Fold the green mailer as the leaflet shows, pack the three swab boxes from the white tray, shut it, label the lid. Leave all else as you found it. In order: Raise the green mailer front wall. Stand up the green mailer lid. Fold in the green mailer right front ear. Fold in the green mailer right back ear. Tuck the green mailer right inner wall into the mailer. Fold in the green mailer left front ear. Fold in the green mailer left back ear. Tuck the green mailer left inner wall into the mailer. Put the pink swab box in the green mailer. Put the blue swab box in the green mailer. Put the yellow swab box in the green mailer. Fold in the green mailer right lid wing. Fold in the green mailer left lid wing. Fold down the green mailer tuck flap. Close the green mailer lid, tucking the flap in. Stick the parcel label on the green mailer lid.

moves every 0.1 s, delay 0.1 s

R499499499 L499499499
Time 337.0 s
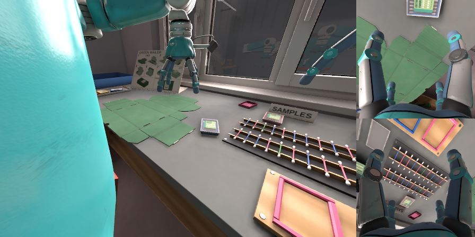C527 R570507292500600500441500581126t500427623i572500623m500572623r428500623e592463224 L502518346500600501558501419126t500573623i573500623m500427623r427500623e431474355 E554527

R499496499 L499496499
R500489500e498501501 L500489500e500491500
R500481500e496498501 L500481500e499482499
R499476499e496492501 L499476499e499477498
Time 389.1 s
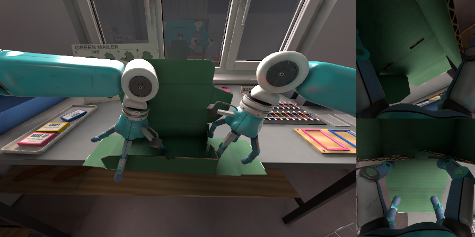C535 R534565308480598501571514569094t500447623i555500623m500554623r446500623e605521269 L464566311467594500507502400126t500601604i602500602m500400605r407500611e414505287 E500535

R478499513 Lt501499501
R486499515 Lt501500500i496500505r496500496
R493499510 Lt501500500m500502502
R500499503i502500500 Lt501499501i496500505m501504505r497500498
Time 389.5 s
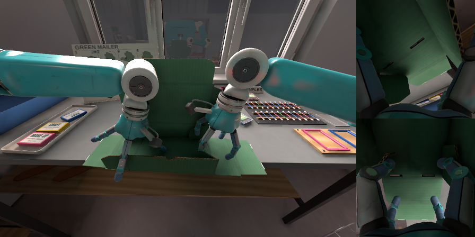C535 R525564312486599500573511568094t500446623i555500623m500554623r446500623e594520276 L464566311467594500507502400126t500601603i602500603m500396600r407500611e414505287 E500535

R512499498501500503500 Lt501499501m501504505
R526498495501500506500t500498499 Lt501499501
R533498494500500505500 Lt501500500i497500504m501502503r497500497
R533496495500500503500t500499500 Lt501501499i498500502m500502502r496500496
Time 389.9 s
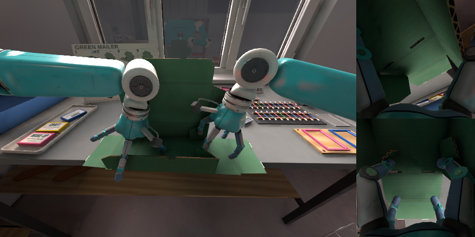C535 R530564312481598501572513568094t500446623i555500624m500554623r446500623e600520272 L464566311467594500507502400126t500601603i602500603m500397601r405500609e415505287 E500535

R529490490504501505500t500501500i500500499 Li499500501m500501501r496500496
R525485481509502509500i499500499 Lt501502499i499500501m500499499r497500497
R519483473514502514500t500501500i498500500 Li500500499r498500498
R514485469518502517500 Li501500499m500498498r498500498
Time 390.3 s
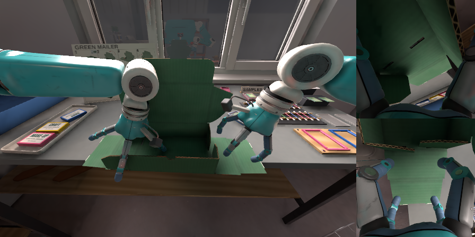C535 R542560307472596508572515568095t500446623i555500623m500554623r446500623e615520261 L464566311467594500507502400126t500602602i602500602m500398603r401500605e414505287 E500535

R509496473521503516500 L499505498
R505508481522503514500 Li502500498
R503518491516502509500 Lr499500499
R502522498509501505500
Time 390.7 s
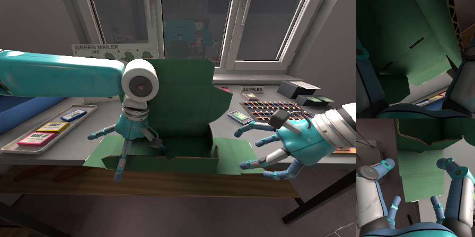C535 R546558297452580536571512569094t500446623i554500623m500554623r446500623e629523233 L464566311466594499507502400126t500602603i603500601m500396601r399500604e415505288 E500535

R500514500 Lt500501499
hold
R500500500 Lm500501501
Lt500499501i498500503m500502503r502500503
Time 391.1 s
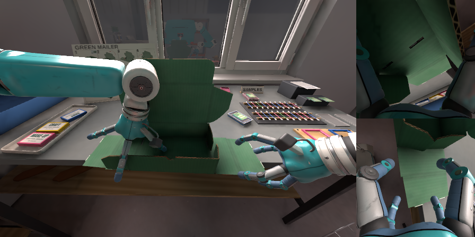C535 R547564296449574543571509570094t500446623i554500623m500554623r446500623e628525225 L464566311466594499507502400126t500603602i604500601m500396601r398500603e415505288 E500535

R500501502e501498503 Lt500498502i496500505m500503504r504500504
R498505509
R497508516 L499505498498501503500t501500500i497500503m500503503r501500501
R497505520 L499505498498501504500i498500502m500500501r499500499
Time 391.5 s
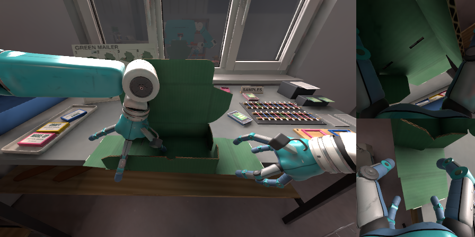C535 R546566299449574543571509569094t500446623i554500623m500554623r446500623e628525227 L464567311466594499507502400126t500601603i603500602m500398603r401500606e415505288 E500535

R498498520t500503500i497500500m500497500r503500500 Lt501502498i499500501m500498498r498500498
R497482512497496500500t500507500i490500500m500489500r511500500 L499504498498502504500i499500501
R495467505495490499500t500515500i477500499m500477499r525500499 L499505498
R489462503491484496500t500525497i464500493m500464493r540500493 Lt501498502i496500505m500503503r502500502
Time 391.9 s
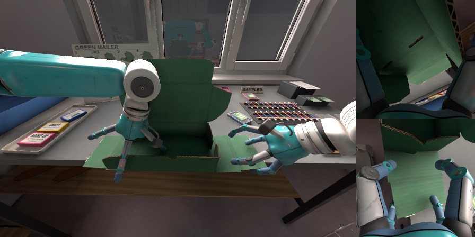C535 R545563305447576538568512572084t500450623i549500623m500548623r447500623e626525235 L464566311465594499508502400126t500603601i604500600m500396601r400500605e415505288 E500535

R482464502488481492500t500525495i464500489m500464489r541500489 Lt501497503i494500507m500504504r504500503
R475468502488481486500t500490501i515500501m500516501r489500501 L499505498t501497503
R469472501490484481500m500534504r480500501 Lt501499501m501498498r501500502
R465476501492488478500m500543504r476500500 Lt501501499i495500506r498500499
